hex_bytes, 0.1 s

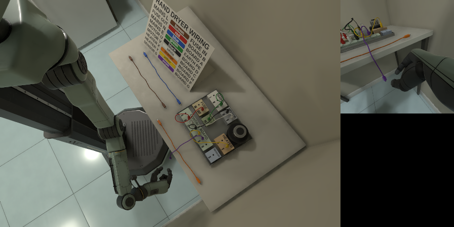R -127 1233 44, 16 72 68, 97 0 -23, 9, tips 19 36 149, 21 76 150, 8 52 90, -13 48 80. Base. Camera 2045, -8 96 28, 100 8 0

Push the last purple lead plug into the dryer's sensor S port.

8088028207F97F780CEC9800800800800800800800800800800800800800800800
